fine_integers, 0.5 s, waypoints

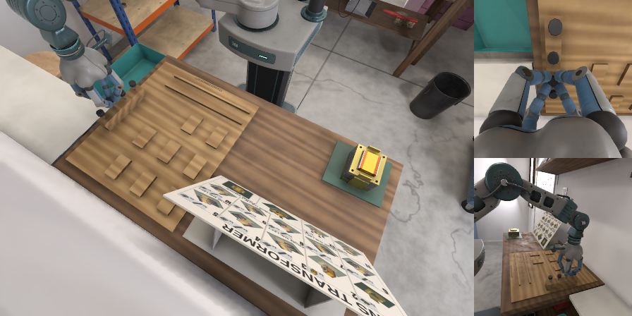R 575 -211 92, 0 0 -100, 71 70 0, 15, tips 0 -17 157, 17 0 158, 0 17 158, -17 0 157. Base. Camera 758 335 617, -37 -21 -91, -51 86 1
57462,-21114,9153,12094,28982,5,1507,0,-1658,15710,1681,0,15780,0,1749,15800,-1735,0,15709,0,0,0

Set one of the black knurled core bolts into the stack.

55581,-15368,14510,8195,30343,18,8,0,-49,14893,-747,0,14329,0,-784,14344,573,0,14382,-7,2,0
